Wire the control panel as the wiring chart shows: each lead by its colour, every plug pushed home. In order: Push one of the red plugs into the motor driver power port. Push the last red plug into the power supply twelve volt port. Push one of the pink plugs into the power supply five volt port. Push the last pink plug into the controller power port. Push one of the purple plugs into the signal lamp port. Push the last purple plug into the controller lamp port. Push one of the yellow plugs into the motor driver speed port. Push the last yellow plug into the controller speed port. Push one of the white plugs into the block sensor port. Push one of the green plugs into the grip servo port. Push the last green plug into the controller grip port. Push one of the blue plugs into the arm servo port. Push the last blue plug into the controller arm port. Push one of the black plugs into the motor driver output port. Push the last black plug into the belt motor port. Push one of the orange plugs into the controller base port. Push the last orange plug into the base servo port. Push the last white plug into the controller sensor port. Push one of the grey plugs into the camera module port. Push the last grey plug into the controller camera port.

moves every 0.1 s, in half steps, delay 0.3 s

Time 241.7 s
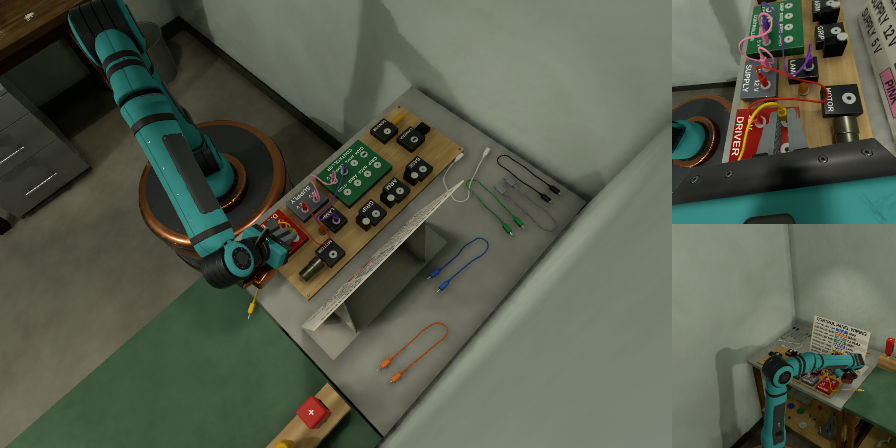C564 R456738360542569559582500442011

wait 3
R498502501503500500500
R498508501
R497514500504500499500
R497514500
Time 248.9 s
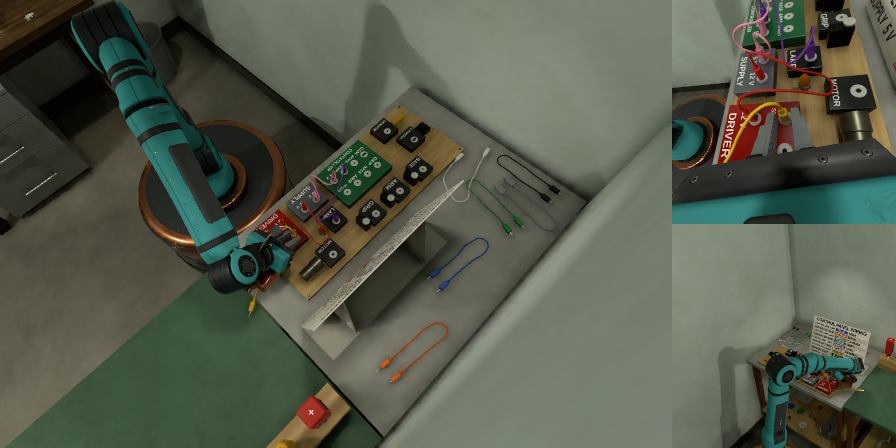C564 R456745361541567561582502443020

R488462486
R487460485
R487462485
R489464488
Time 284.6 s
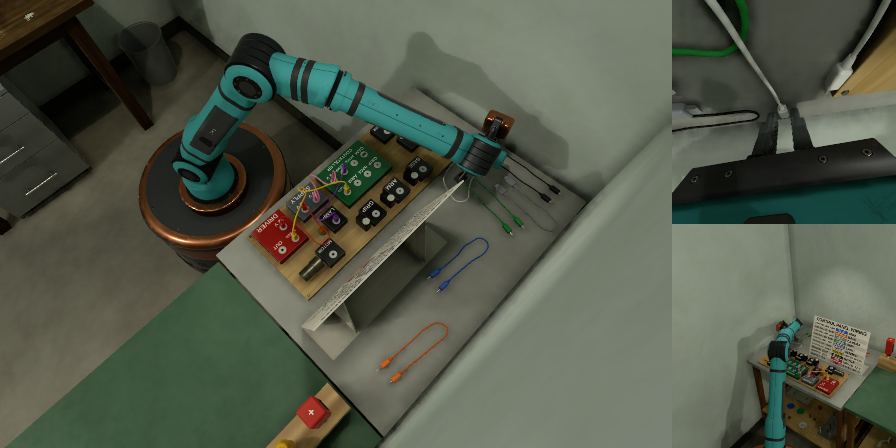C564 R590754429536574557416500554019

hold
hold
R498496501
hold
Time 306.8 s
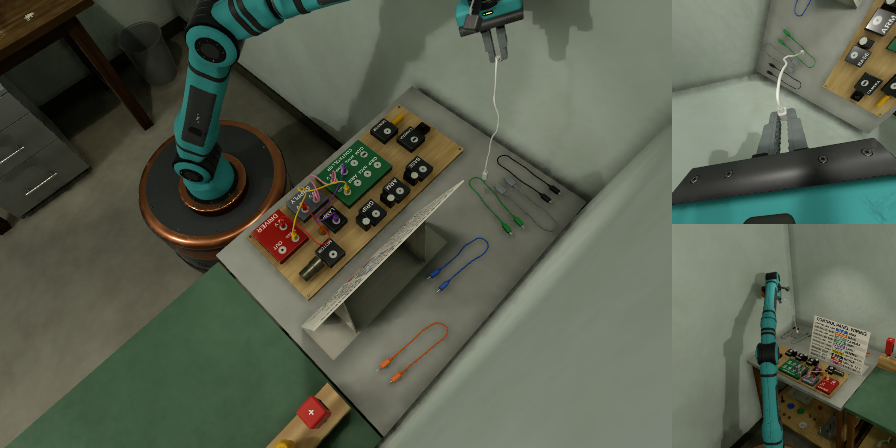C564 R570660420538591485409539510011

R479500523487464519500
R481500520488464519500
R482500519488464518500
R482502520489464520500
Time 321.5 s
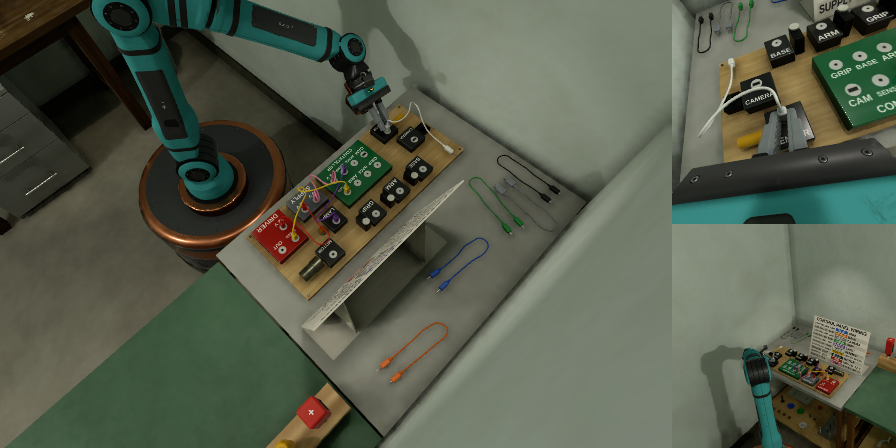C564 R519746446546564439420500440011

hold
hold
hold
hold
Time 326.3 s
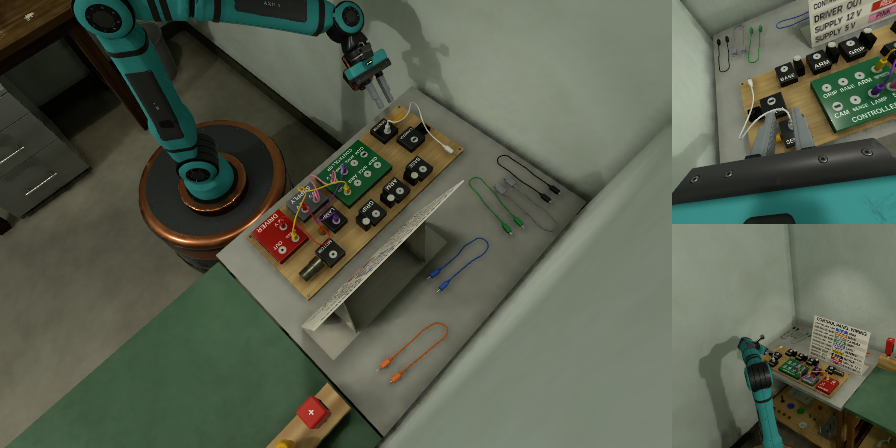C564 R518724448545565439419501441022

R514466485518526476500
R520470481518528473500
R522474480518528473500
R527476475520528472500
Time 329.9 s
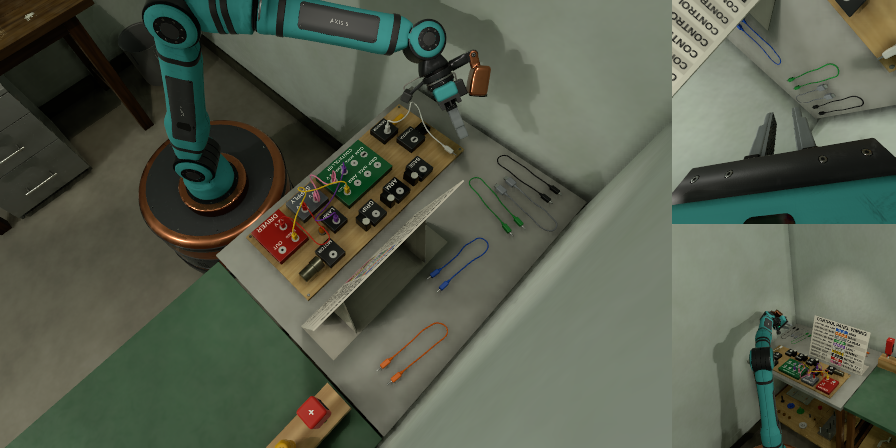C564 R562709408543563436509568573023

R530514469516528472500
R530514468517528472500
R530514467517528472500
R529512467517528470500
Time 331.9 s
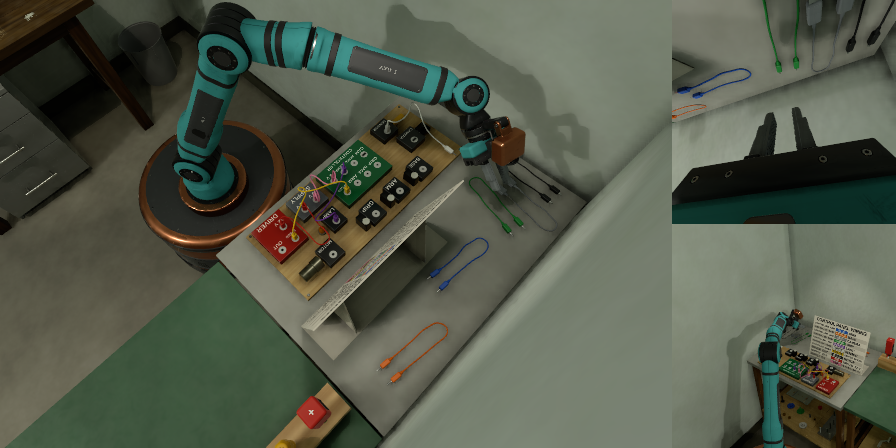C564 R586727382542561432585500552023

R511530478
R511530478
R513530480
R513530480
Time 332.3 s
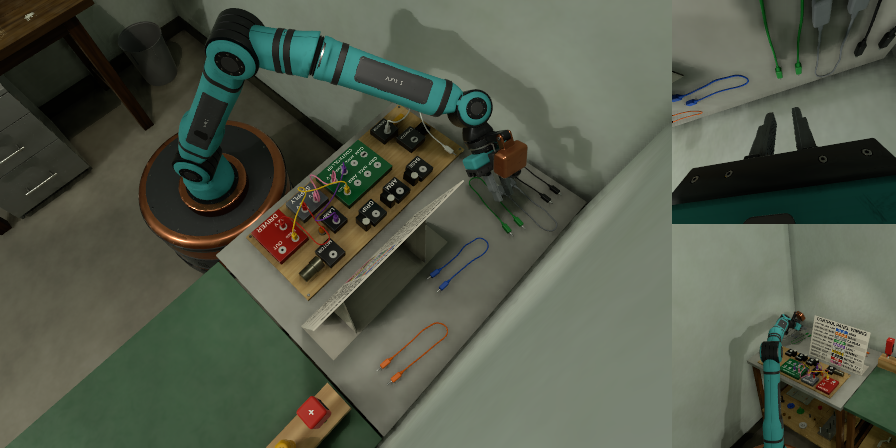C564 R588733379542561432585500552023

R510526483
R507524485
R506522487
R505518489
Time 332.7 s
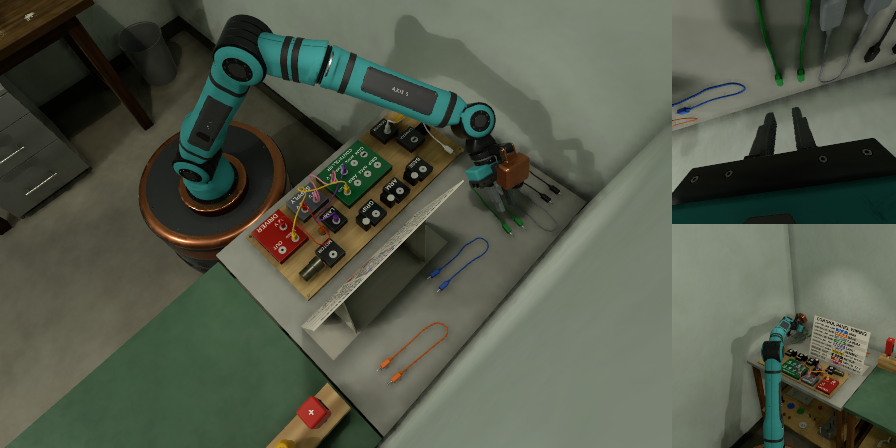C564 R590739375542561432585500552023

R504516490
R500512493
R499510494
R499504497
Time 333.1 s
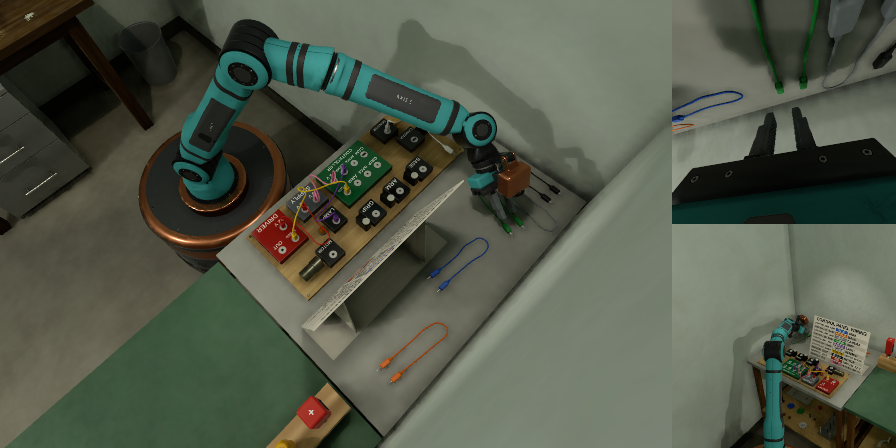C564 R592744372542561432585500552023

R501502498
hold
hold
hold
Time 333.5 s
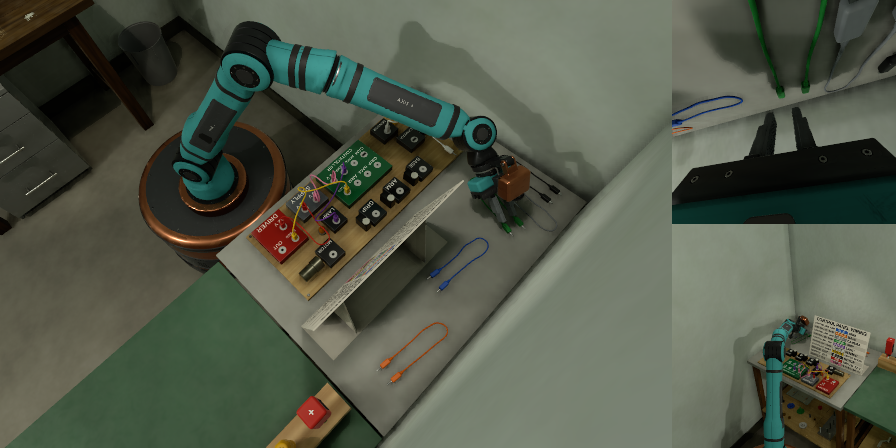C564 R593746371542561432585500552023

R498502499
R499508497500502500500
R499518494500504500500
R500522493500506500500
R500524493501506498500
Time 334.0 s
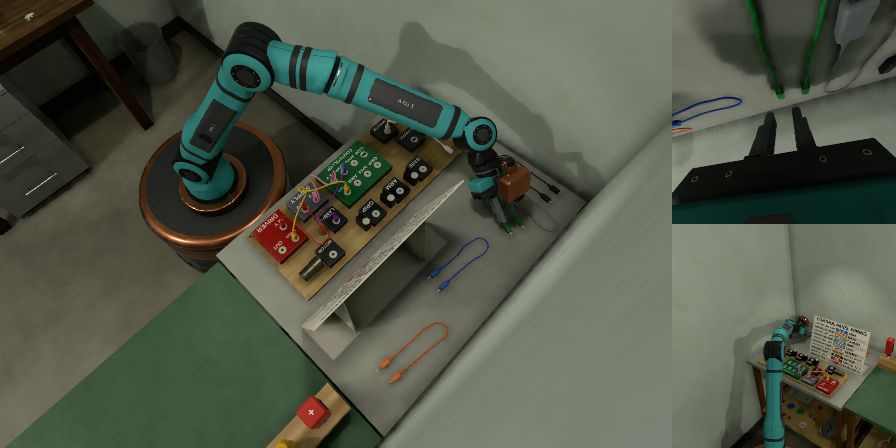C564 R593747371542561432585500552023

R501522494501506498500
R500518496
R501514498
R498508499
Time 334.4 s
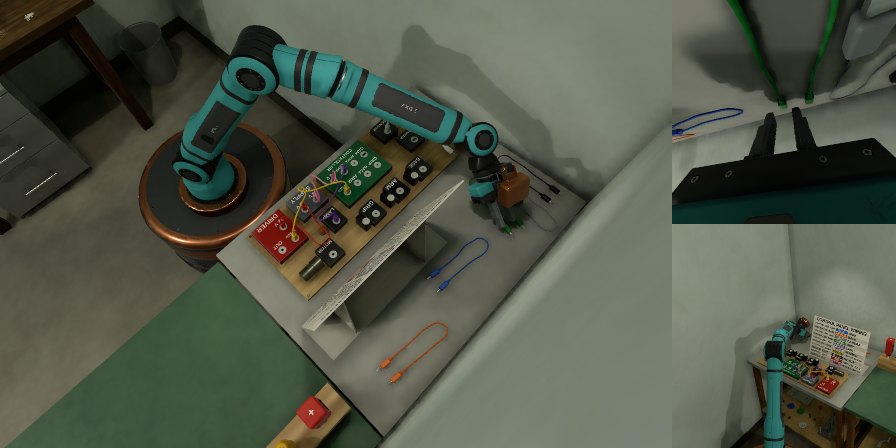C564 R593751370540561431587500550023

R498504499
R498500499
hold
R497496501500500500477
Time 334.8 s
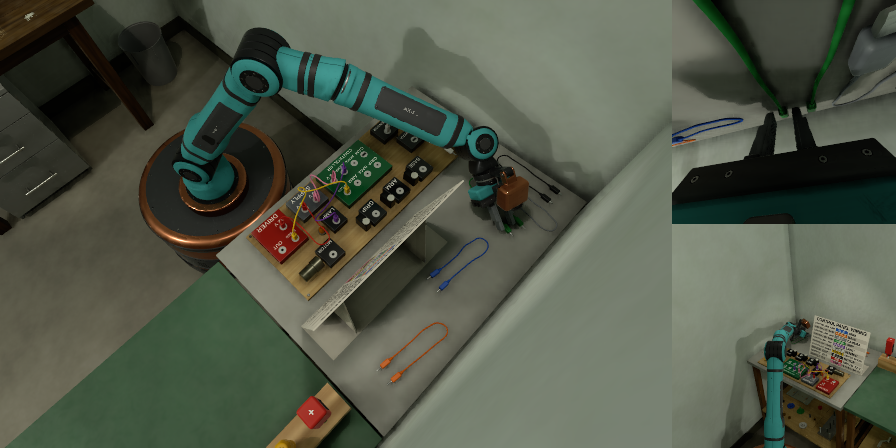C564 R594755369539561431587499548023

R497496501
hold
hold
hold
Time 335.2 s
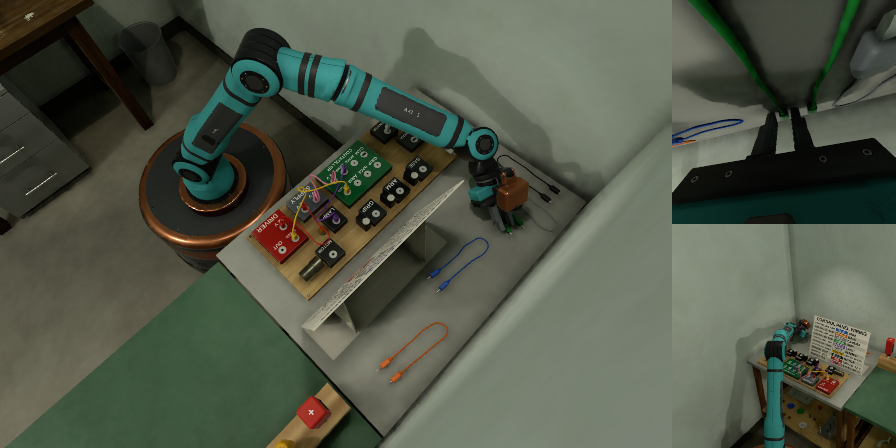C564 R594755369539561431588499548020

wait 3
R497494501
R497490501
R497484501
R497480501
R497474501
R497468501
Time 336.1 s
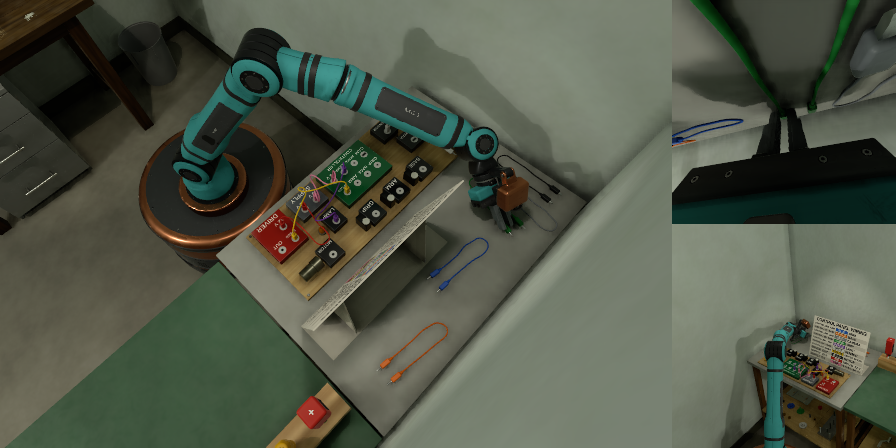C564 R594755369539561431588499548011

R497460501
R497454501
R496446500
R496438498
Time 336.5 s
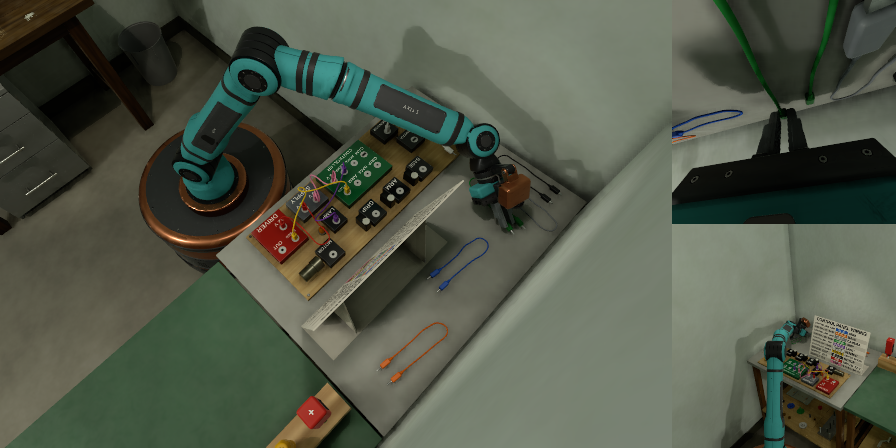C564 R594751369539561431588499548011

R494432499
R492430498
R492426498
R492422498
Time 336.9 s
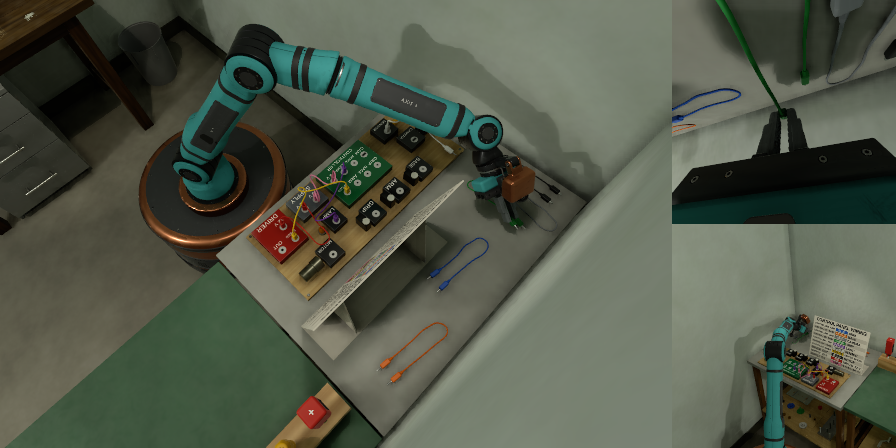C564 R594742369539561431587499548011

R495420497
R495420497
R495420497
R494420499
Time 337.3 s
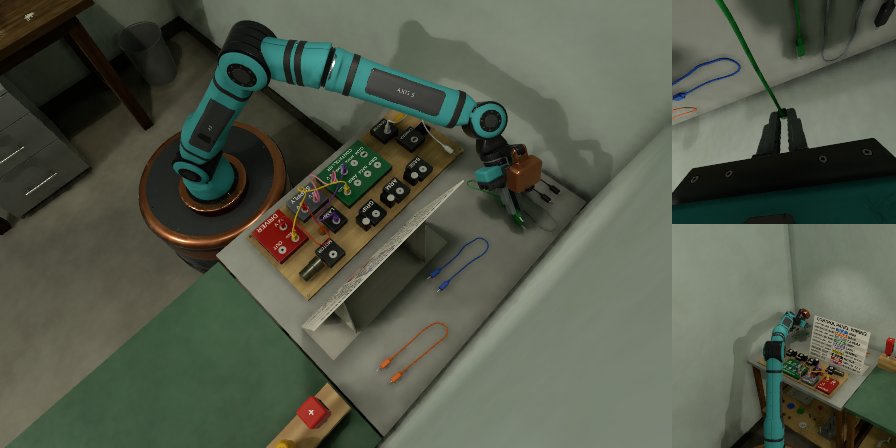C564 R593730368539561431587499548011

R493420501
R493422501
R492422502
R492422502501502498500
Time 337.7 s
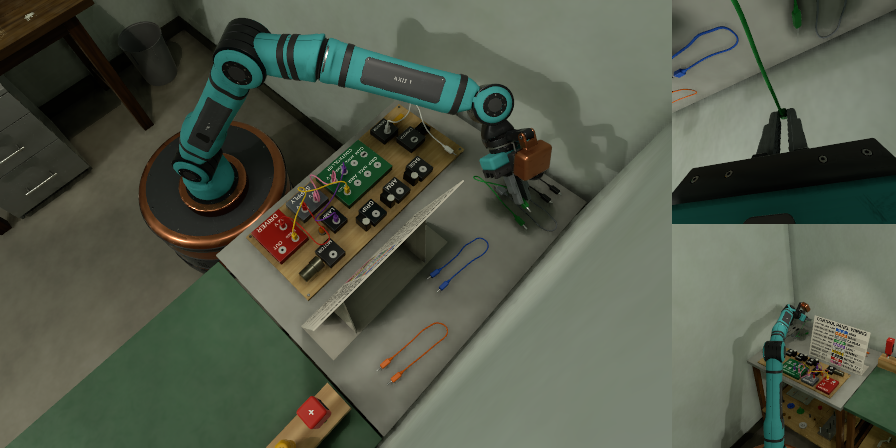C564 R592716368539561431587499548011

R488420505501506498500
R489420508504508497500
R486420509505512496500
R486422509507514495500
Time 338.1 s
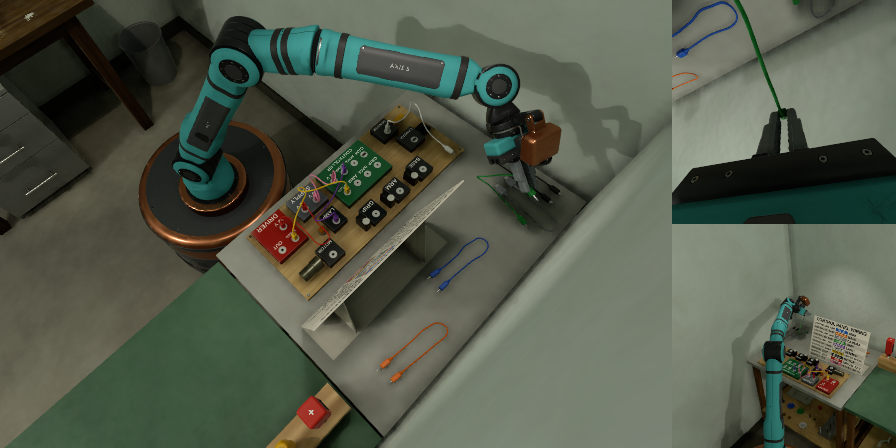C564 R591704368539561431588499548011

R485422508508516493500
R486424511510518493500
R484424511509520493500
R485426511511522494500
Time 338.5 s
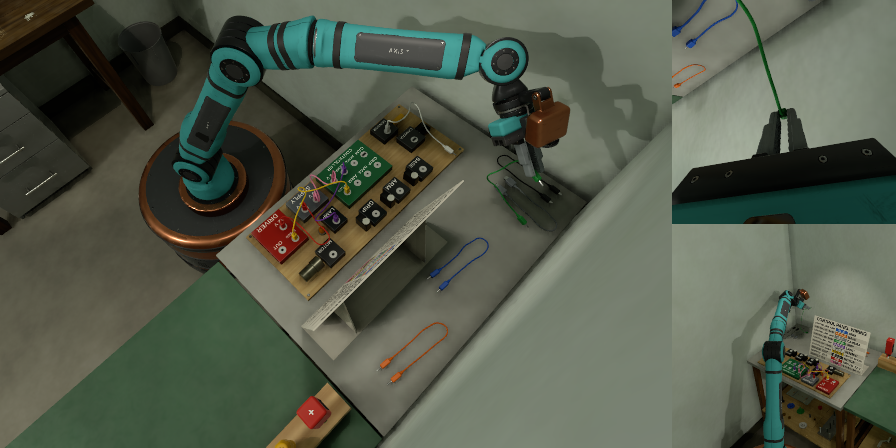C564 R589688369535562430591496542011

R483426511511522493500
R481428513511522491500
R477434516512520493500
R471440520512520493500
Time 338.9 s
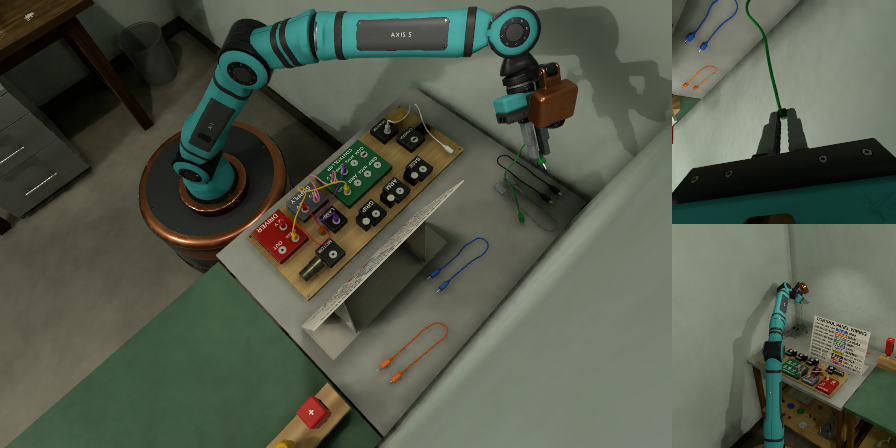C564 R587675371530566431595489531011

R465448523511520494500
R459458527511522494500
R451466532513520494500
R446470535515520493500
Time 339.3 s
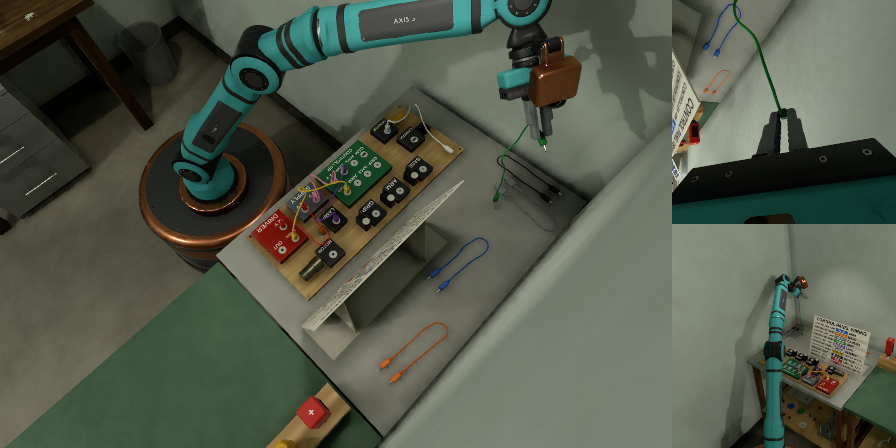C564 R584663374524570432597483517011

R442474537514520495500
R443478532514518494500
R460486522510512496500
hold
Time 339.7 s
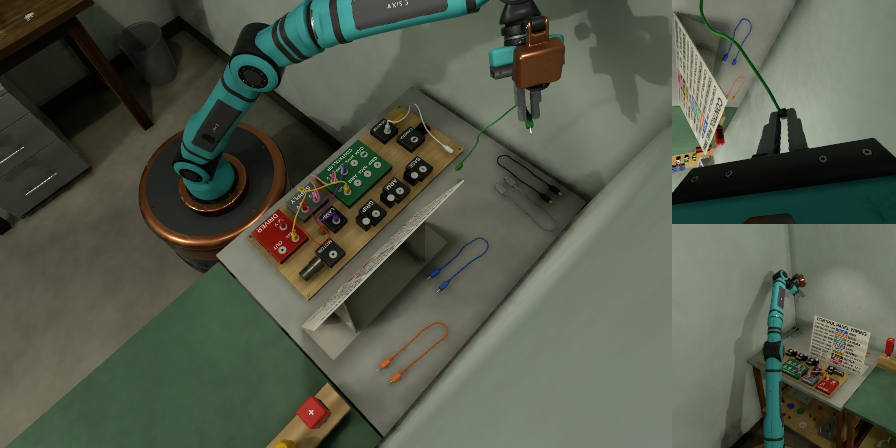C564 R577657378519573435598478504011

R494498502
hold
hold
R494494500500500500500
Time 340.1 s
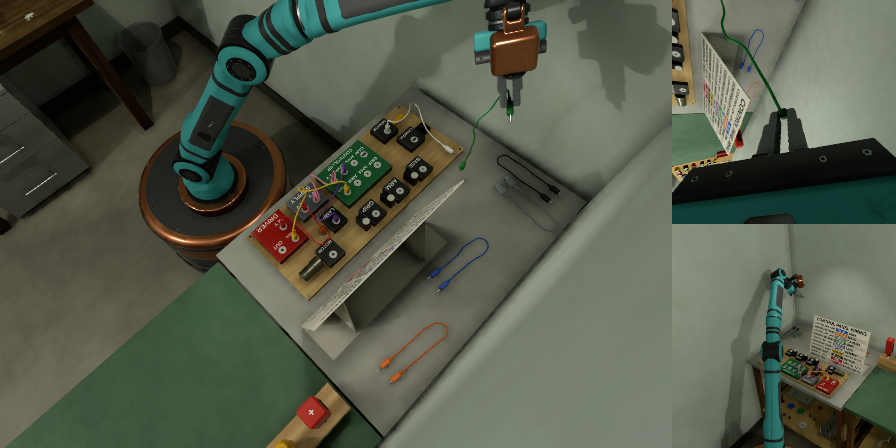C564 R569654384516577439597475493011

hold
R490496505502502500500
R473494514506508498500
R452492524512514495500
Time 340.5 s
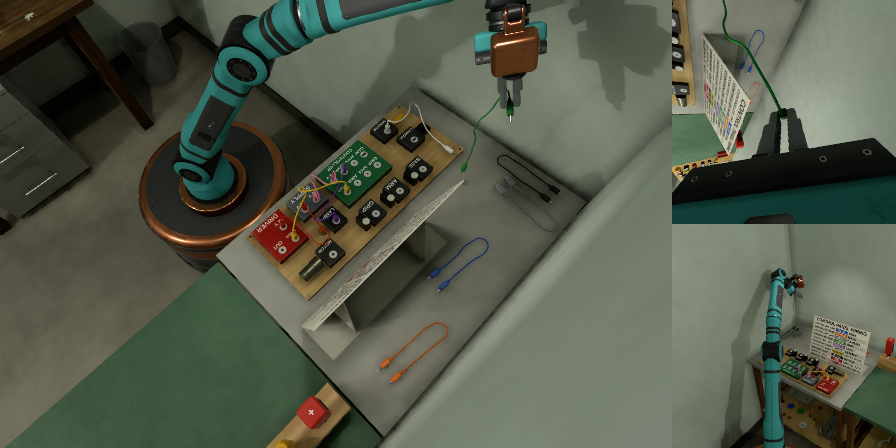C564 R569654384515578439597476493011

R436492528516518495500
R431494527516520496500
R433500525517520495500
R431502524517518494500
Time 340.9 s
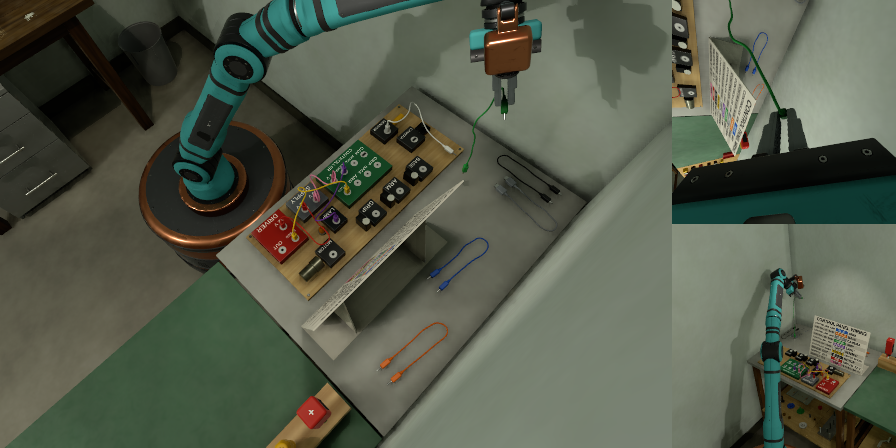C564 R565654386513579441596475488011

R430502523517518496500
R428500525518518497500
R430500525518518496500
R432502525518516496500
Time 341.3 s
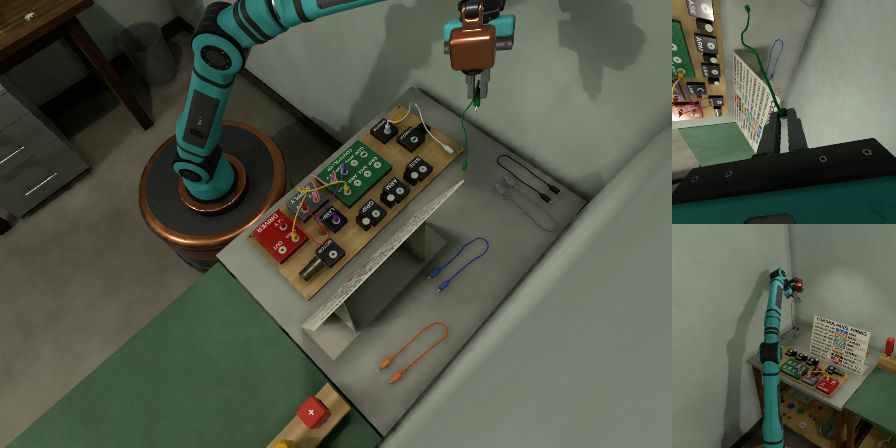C564 R555654390510584447593473475011

R432502525518516497500
R434500525518516496500
R438502523521516497500
R440504523521516496500
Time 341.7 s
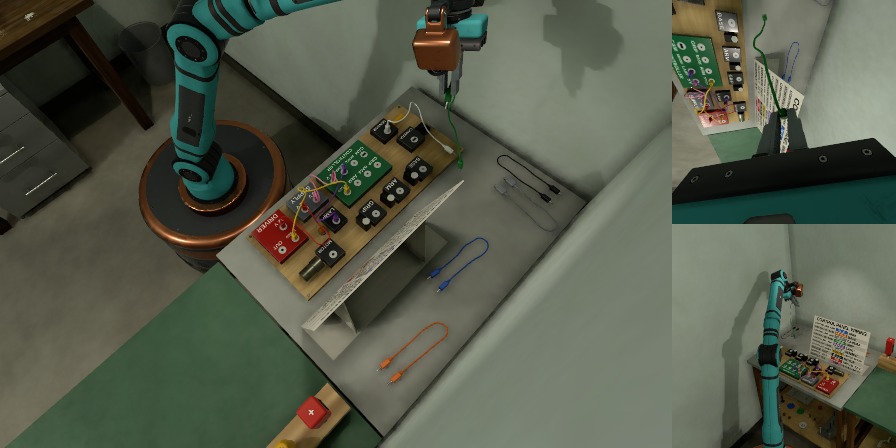C564 R541655394507590456588475461011

R441506522521514497500
R442506524521514499500
R444504524521514499500
R447504525520514498500
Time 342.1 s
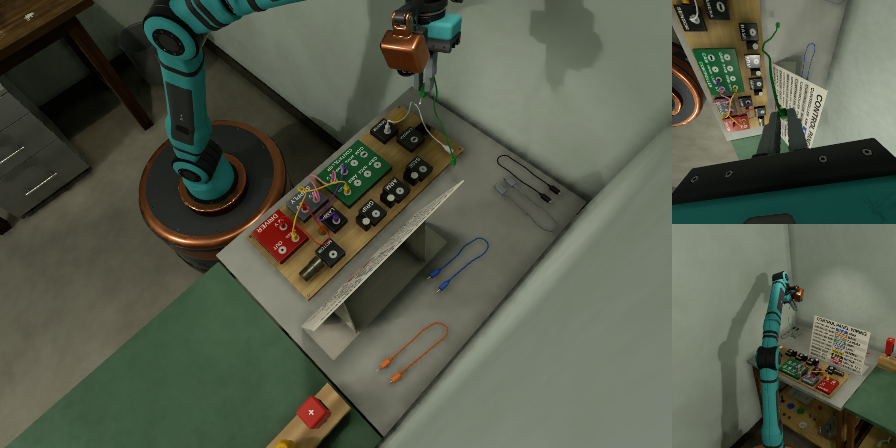C564 R530656398505594467583478449011

R446506525522512499500
R446506524523510500500
R448506522523510500500
R451504520523510499500
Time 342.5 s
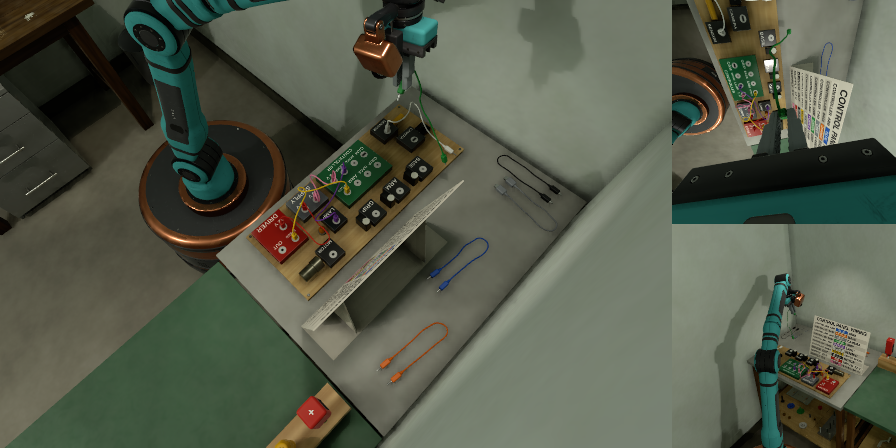C564 R521658402504598479578484439011

R456504520520510498500
R461504519516508499500
R464504517513506499500
R467502515511504500500
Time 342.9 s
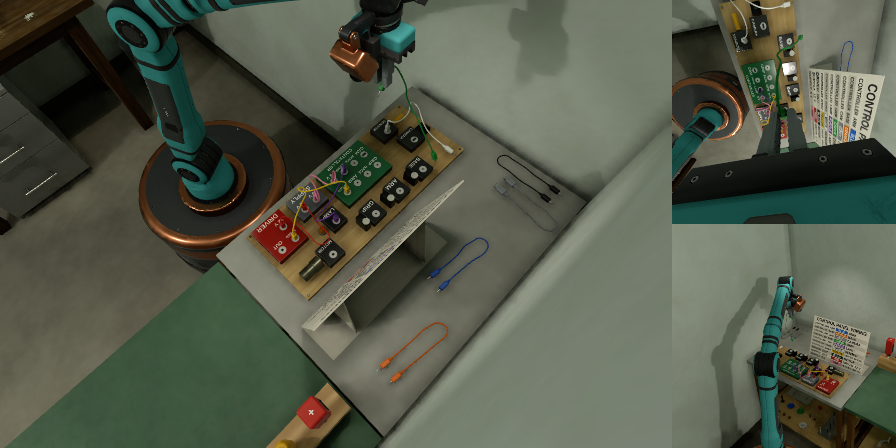C564 R512659406503600492574493433011

R470502513
R472504511
R473502510
R476502510
